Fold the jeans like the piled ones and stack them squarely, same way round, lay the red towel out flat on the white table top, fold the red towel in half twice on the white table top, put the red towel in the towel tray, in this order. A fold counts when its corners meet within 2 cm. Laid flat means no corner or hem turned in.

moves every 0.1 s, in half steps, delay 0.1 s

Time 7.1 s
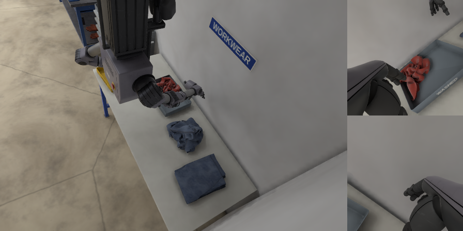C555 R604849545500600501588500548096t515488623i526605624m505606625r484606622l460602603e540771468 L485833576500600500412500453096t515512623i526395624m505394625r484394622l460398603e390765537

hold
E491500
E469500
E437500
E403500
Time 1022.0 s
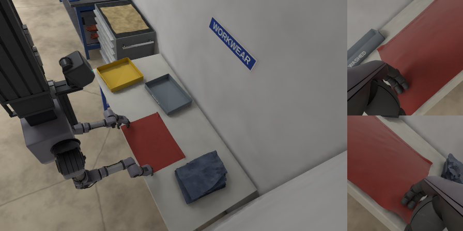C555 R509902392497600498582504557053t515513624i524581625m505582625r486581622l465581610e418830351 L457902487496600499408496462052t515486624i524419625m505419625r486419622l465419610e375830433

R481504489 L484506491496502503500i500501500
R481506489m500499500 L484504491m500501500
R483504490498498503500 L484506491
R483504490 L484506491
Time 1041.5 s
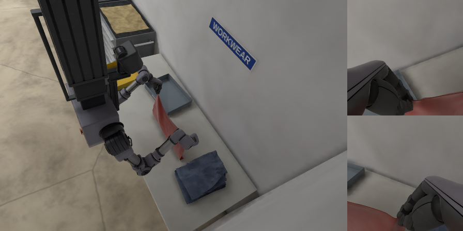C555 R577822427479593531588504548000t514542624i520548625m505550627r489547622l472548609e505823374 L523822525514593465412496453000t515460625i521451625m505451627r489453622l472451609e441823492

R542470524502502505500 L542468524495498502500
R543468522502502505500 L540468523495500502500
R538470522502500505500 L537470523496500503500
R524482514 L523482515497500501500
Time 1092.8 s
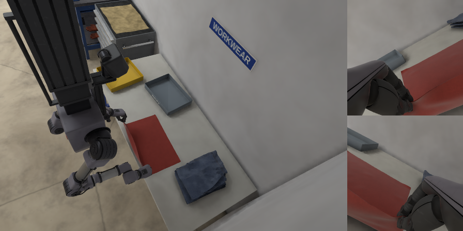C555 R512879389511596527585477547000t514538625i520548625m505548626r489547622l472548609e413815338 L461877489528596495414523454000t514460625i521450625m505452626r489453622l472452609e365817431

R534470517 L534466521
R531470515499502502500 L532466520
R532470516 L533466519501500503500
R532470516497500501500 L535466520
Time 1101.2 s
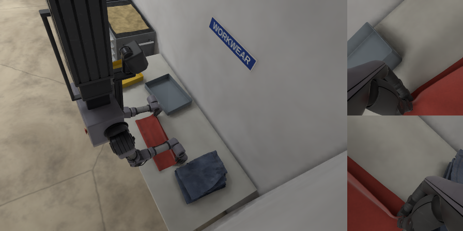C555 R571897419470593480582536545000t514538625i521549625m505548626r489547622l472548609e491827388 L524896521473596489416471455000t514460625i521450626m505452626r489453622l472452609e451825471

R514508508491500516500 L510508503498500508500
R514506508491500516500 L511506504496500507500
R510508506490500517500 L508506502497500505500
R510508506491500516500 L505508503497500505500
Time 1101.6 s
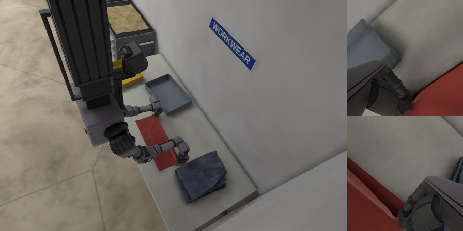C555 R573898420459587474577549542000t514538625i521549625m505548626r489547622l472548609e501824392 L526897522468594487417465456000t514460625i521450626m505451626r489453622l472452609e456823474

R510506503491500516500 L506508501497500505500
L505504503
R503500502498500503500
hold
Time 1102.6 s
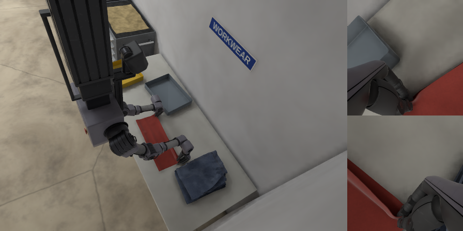C555 R575899421451582470572557540000t514539625i521549625m505549626r489547622l472548609e510819396 L527899522465593486418463456000t514460625i521450626m505451626r489453622l472452609e459822476

R499500497
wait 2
R500500500
hold
R502500501
R505500503
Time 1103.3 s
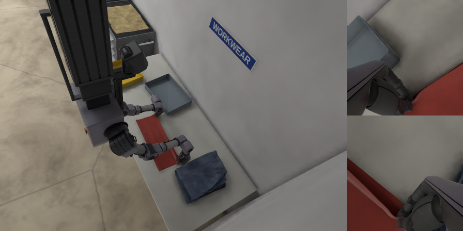C555 R574899420451582470572557540000t514539625i521549625m505549626r489547622l472548609e510819396 L527899522465593486418462456000t514460625i521450626m505451626r489453622l472452609e459822476

R507500504
R507502504
R505502503
hold
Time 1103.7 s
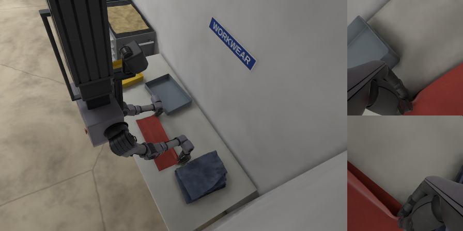C555 R576899421451582470572557540000t514539625i521549625m505549626r489547622l472548609e512818397 L527899522465593486418463456000t514460625i521450626m505451626r489453622l472452609e459822476

hold
hold
R502500501506500490500t504521492i499490496m500495497r500502500l500502500 L502500501503500495500t503480492i499511496m500505497r500497500l500498500
R505498503511500481500t502506497i500503500m500507499r499507500l497513502 L504500500507500488500t502495497i500498499m500493499r499493500l498490501
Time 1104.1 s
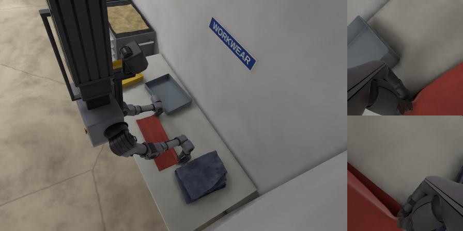C555 R576899421452583471572556540000t514539625i521549625m505549626r489547622l472548609e512818397 L527899522466593486418463456000t514460625i521450626m505451626r489453622l472452609e459822476

R501500503513500477500t501489499i502517501m500516500r498519502l496520501 L501502498508500486500t501512500i501485501m500484500r498476502l496481501
R503500502514500476500t501483500i502521501m500520501r498520501l496519500 L502502501509500484500t501519500i502484499m500480499r498482500l496479500
R503498502514500476500t501482500i502520499m500513499r499513500l498510499 L505500503509500484500t500521500i502481499m500485499l497487499
R503498502514500476500t500490500i501511499m500509499r499508499l499505499 L503500502509500484500t500511500i501489499m500491499r499493499l499493499
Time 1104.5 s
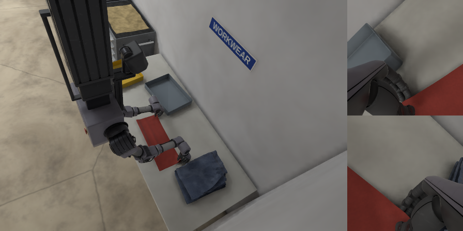C555 R578899422467592479581539544024t515527624i522565626m505566626r488566623l467568610e504823393 L528899523476597491415474455022t515472624i522436625m505434626r487433622l467432610e455824474

R503500502514500476500t500497500r500505499l499503499 L503500502509500484500t500503500m500496500
R505500503514500476500 L503500502509500484500i500499500
R504500505514502476500 L505500503509500484500l500499500
R503502502514502476500l500501500 L503502502509500484500
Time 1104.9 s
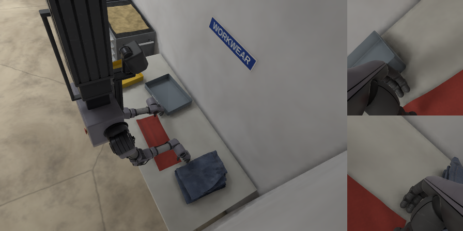C555 R579899423484598488586520547036t515521624i523572625m505572625r487572622l467572609e495826389 L529899524487599497413487453036t515479624i523427625m505428625r487428622l467428609e451826471

R503502502514500476500 L503502502509500484500
R503502502513500477500 L502502501508500486500
R503500502509500484500 L503500502506500490500
hold
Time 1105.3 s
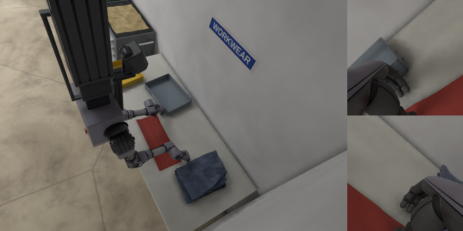C555 R581900424500600497588501548036t515521624i523572625m505572625r487572622l467573609e488828386 L530899524497600503412499453036t515478624i523427625m505428625r487428622l467427609e447827469

R502500501
hold
hold
hold
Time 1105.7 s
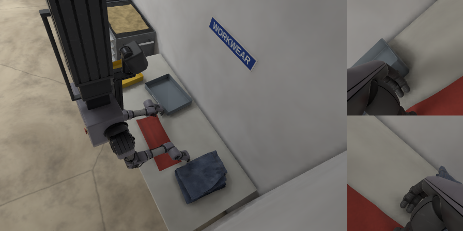C555 R581899424501600498588500548036t515521624i523572625m505572625r487572622l467573609e487828385 L531899524498600504412500453036t515478624i523427625m505428625r487428622l467427609e446827468

R494470499504500500500t500499500i500501500m500502500r500502500l500502500 L492470498497500498500t500502500i500498500m500498500r500498500l499497500
R484440496508500502500t500495500i500505500m500505500r499506500l499505500 L481444496494500494500t500506500i500495500m500494500r499494500l499494500
R466432488507500499500t500492500i501508500m500509500r499509500l498508500 L464440491497500494500t500509500i501492500m500491500r499491500l498491500
R452438480505500496500t500489500i501510500m500510500r499510500l498507500 L447450484501500494500t500511500i501490500m500489500r499490500l498490500
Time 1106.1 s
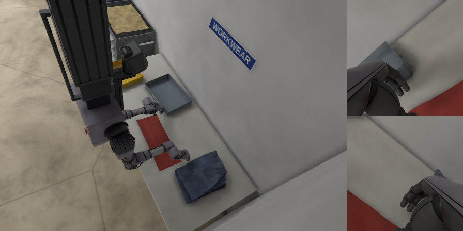C555 R579892424501600501588498548042t515518624i523576626m505575625r487576622l466576609e484829383 L528892524501600501412501453043t515482624i523424625m505424625r487424622l466423609e443828467

R441446474504500493500t500489500i501511500m500511500r499510500l498510500 L438458479504500493500t500511500i501489500m500489500r499489500l498493501
R442454472504500493500t500489500i501510500m500510500r499510500 L436464480504500493500t500510500i501490500m500491500r499491500l499495500
R440468468503500495500 L437472478m500494500
R433484465l499503499 L432486474501500498500l499497499
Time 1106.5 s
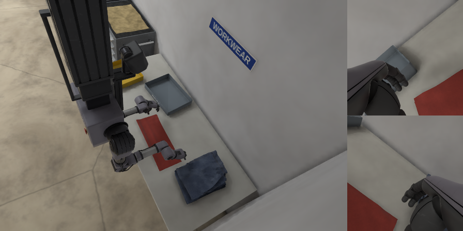C555 R567880419506600504588492547069t515505625i524589626m505589625r485589622l463588609e469829379 L516883520506600504412507453069t515495624i524411625m505411625r485411622l464413610e430829459

R426492461501500498500 L428494469501500498500
R427494462501500498500 L428496469502500497500
R430494461501500498500 L432494471
R435494464501500498500 L435492473501500498500
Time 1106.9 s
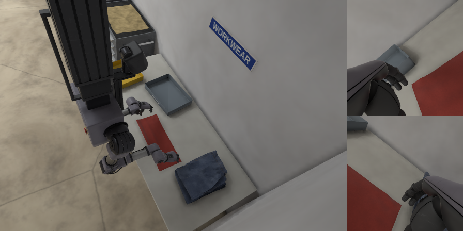C555 R552878411508600505588490547073t515503624i524590626m505591625r485591622l463590609e453827374 L501881514508600505412509453072t515497624i524409625m505409625r485410622l463410609e415828451

R456496476 L458496481
R484500491 L485500494
hold
hold
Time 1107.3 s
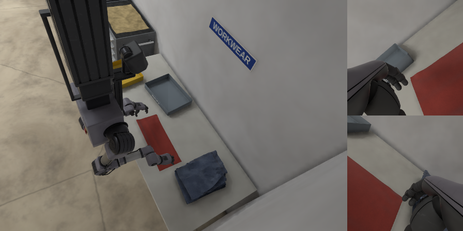C555 R545878407509599505587489547073t515503624i524590626m505591625r485591622l463590609e443823370 L494880511509599506412510453072t515497624i524409625m505409625r485410622l463410609e407826447

hold
L498500499
hold
hold
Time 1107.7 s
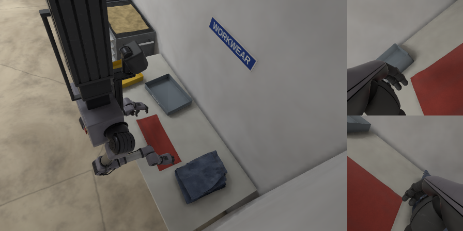C555 R545878407509599505588490547073t515503624i524590626m505591625r485591622l463590609e443823370 L494880511508600505412510453072t515497624i524409625m505409625r485410622l463410609e407826447

hold
R501510510500484500500t500496500i500504500m500504500r500504500l499503499 L514508499499504502500t500503500i500497500m500497500r500497500l499497499
R502520522497470501500t500493500i501508500m500507500r499507500l499506498 L530518496499506502500t500506500i501494500m500494500r499493500l499495498
R506524526496462503500t500490500i501508500m500510500r499510500l498508497 L538522494498508503500t500509500i501491500m500491500r499491500l498493497
R504524525496462503500t501490499i501510499m500511500r499510500l498508496 L535520494498508503500t500510499i501493501m500490500r499490500l498492496
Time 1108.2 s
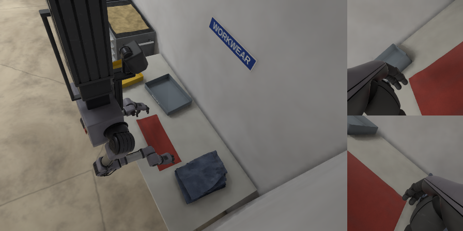C555 R545880410508600505580491559084t514497625i525596626m505596625r485596622l462595607e448825369 L498883510507600505411509456081t515501624i525405625m505405625r485405622l462407607e412827448

R502524524498464503500t501493498i501508499m500509500r499508500 L535520494498506503500t500509499i501491500m500490500r499492500l498493496
R504524525498464503500l499504498 L533520494498506503500m500494500r499494499l499495497
R506524526498462503500t500498499 L535520494498508503500
R504524525496462503500 L535520494498508503500r500498500l499496498
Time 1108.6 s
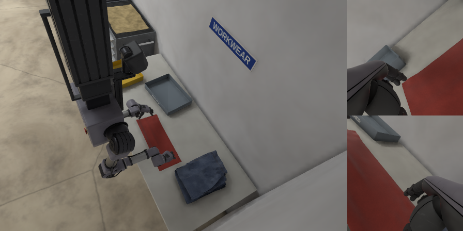C555 R546885415505600505564494576096t515489623i526606624m505606625r484606622l460602603e454827368 L504886509505600503409506459096t515511623i526396625m505394625r484395622l461402605e417828449

R504524525496464503500 L535520494498506503500
R502528524498464503500 L535522494498506503500
R504532521498470503500 L530526496498506503500
R503538515498478503500 L518534496
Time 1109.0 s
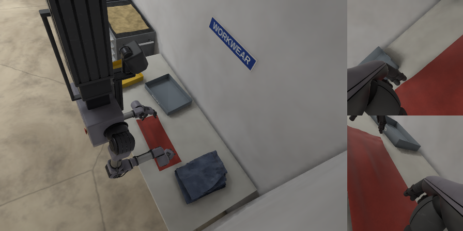C555 R547891420502600503541497591096t515488623i526605625m505606625r484606622l460603603e463829369 L511891508502600502407503464096t515512623i526396625m505394625r484393622l460398603e425828451

R500548509 L508546498499502502500
R499550502 L503550499
R498534499 L499534502
hold
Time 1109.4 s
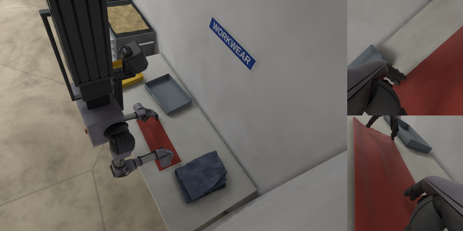C555 R547900422500600502532498595096t515488623i526605625m505606625r484606622l460603603e469830370 L514900507501600501406501466096t515512623i526396625m505394625r484393622l460398603e428829454

hold
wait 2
R500502500 L500502500
R500508500 L500508500
R500510500 L500512500
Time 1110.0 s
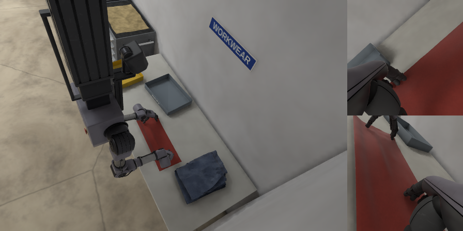C555 R547902422500600502532498595096t515488623i526605625m505606625r484606622l460603603e469830370 L514902508501600501406501466096t515512623i526396625m505394625r484393622l460398603e429829455

R500510500 L500510500
L498510499
L497508498
L497506498
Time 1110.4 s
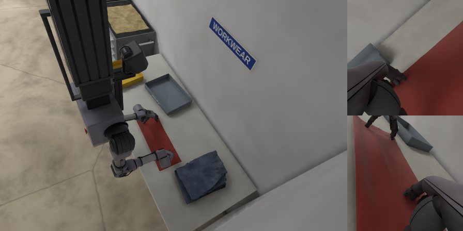C555 R547903422500600502533498594096t516487622i526605625m505606625r484606622l460603603e469830371 L514902508502600501406502466096t515513623i526396625m505394625r484393622l460398603e429829455

R497504498 Lm500499500
Rt499502501
L497504498
Rt499502500
R498504499500498500500t499502500 Lm500499501
hold
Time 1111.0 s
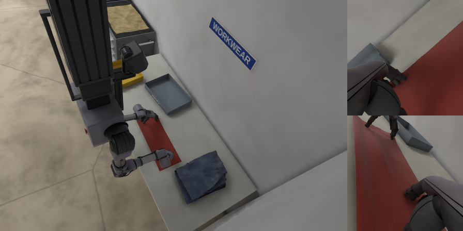C555 R547902422500600502533498594096t515487623i526605625m505607625r484606622l460603603e469830371 L514902508501600501406502466096t515513623i526395625m505394625r484393622l460398603e429829455

Rt499502500
Rt499503501 Lt501499500
Rt500504501
Rt500505501
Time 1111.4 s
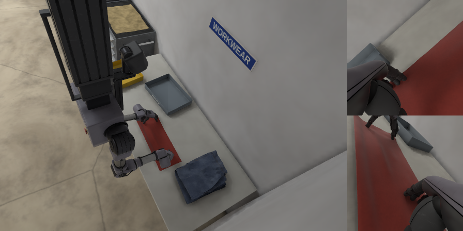C555 R547903422500600502532498595096t515488622i526605625m505607625r484606622l460603603e470830371 L514902508502600501406502466096t515512623i526395625m505393626r484393622l460398603e428829455

Rm500499501
hold
Rt500502500 Lt500499500
R495506497500502500500 L501506498499502502500
R490506494500504500500t501501500 L504506500499506502500t500498500m500501500
R483504490499506502500m500499500 L507506499499508502500
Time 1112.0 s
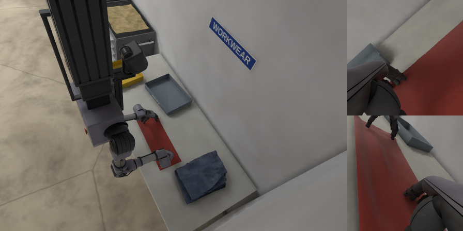C555 R547902422501600502532498595096t514491623i526605625m505607626r484606622l460603603e469830371 L514902508502600501406502466096t515512623i526395625m505393626r484393622l460398603e429829455

R478504490499508502500 L507506499499510502500t500497501
R478506490500510500500 L508504498497510501500t500497501
R481506489500510500500t501500500 L510506499497510501500
R479506488499510502500t502500500m500498500 L512506500499510502500
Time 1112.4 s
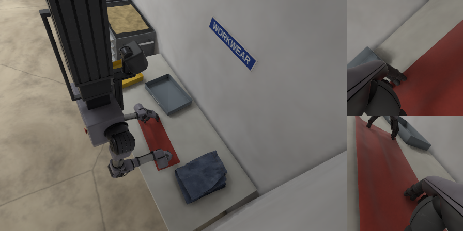C555 R544902421501600502538498593096t515492623i526605625m505607625r484606622l460603603e465829370 L516902508502600501404502472096t515511623i526395625m505394625r484393622l460398603e430829457

R478506490499510502500 L510506499499510502500
R478506490500510500500 L508506498499510502500
R478506490500510500500m500497501 L508506498499510502500m500499500
R478506490499510502500 L511506497499510502500t500498500
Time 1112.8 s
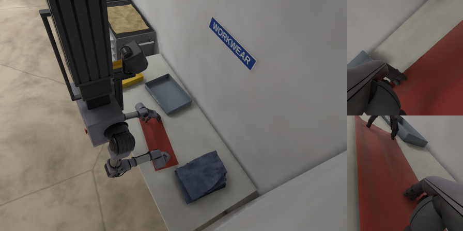C555 R541903419501600502544498590096t516492623i526605625m505607625r484606622l460603603e460829369 L519902508502600501402502479096t516510623i526395625m505394625r484393622l460398603e432829459

R478506490501508503500 L513506498499510502500
R480506491500508500500 L510504499499510502500
hold
hold
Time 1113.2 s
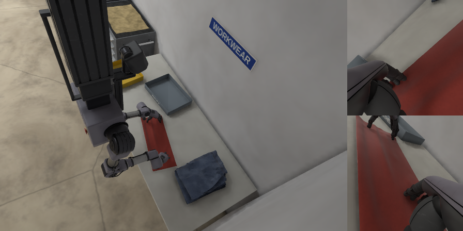C555 R537902418501600502550498587096t516491623i526605625m505607625r484606622l460603603e455827369 L521902508502600501401502486096t516509623i526395625m505393625r484393622l460398603e435829462

L497506498m500501500
hold
Rm500497501
Lt500498501
Lm500501501
Rm500497500
Rt500501501 Lt499499500
Rm500497500 Lm500502501
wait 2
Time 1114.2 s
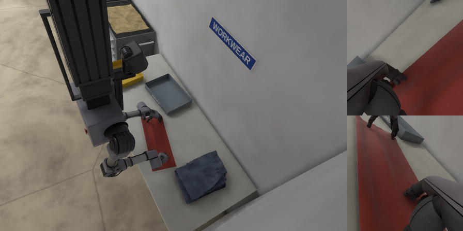C555 R537902418501600502550498586096t516491623i526605625m505605625r484606622l460603603e454827369 L522902508502600501401502486096t515509623i526395625m505393625r484393622l460398603e435829462

L497506498
hold
Rm500499501 Lt500499500
hold
hold
Lm500502500
Rm500499500
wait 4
Rm500500501 Lm500502501
Rm500500501
Rm500499500
Rm500500499
Lt501499501
hold
Rm500500501
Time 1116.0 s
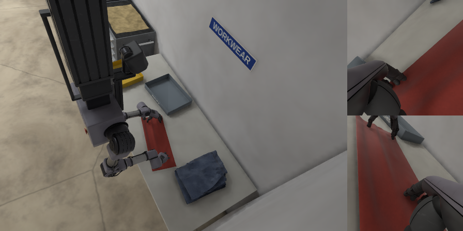C555 R537902418501600501550498586096t516492623i526605625m505606625r484606622l460603603e454827370 L522902508502600501401502486096t516509623i526395625m505394625r484393622l460398603e435829462

hold
R495506497502500501500 B500501499
B500502497
B500503494
Lt500499500 B500504492
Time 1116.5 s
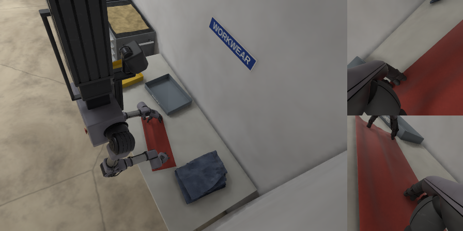C555 R537902418501600502551498586096t515492623i526605625m505607626r484606622l460603603e454827370 L522902509502600501401502487096t516509623i526395625m505394625r484393622l460398603e435829462

B500506491
Rm500498500 B500507489
Lm500500501 B500508487
B499509485
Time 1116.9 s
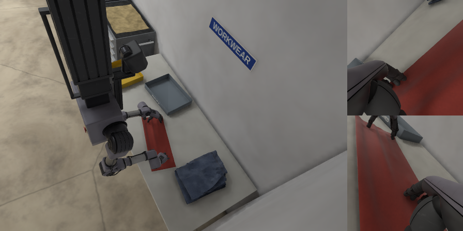C555 R536902417501600502553498585096t515492623i526605625m505607625r484606622l460603603e452827371 L523902508502600501401502489096t516509623i526395625m505395625r484393622l460398603e435829464

Rt502500500m500498500 Lm500499500 B499510484
Lm500499500 B500510483
B500510483
B500511483
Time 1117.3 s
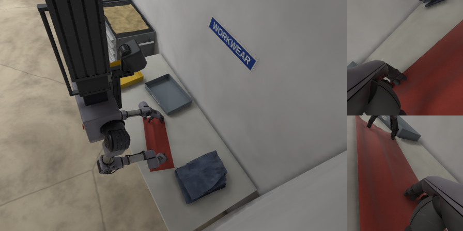C555 R533902416501600502557498582096t515492623i526605625m505607625r484606622l460603603e448827374 L525902508502600501400502494096t516509623i526395625m505394625r484393622l460398603e435829468

B500511482
Lt499499500 B500511482
B500511482
Lm500499500 B500511483
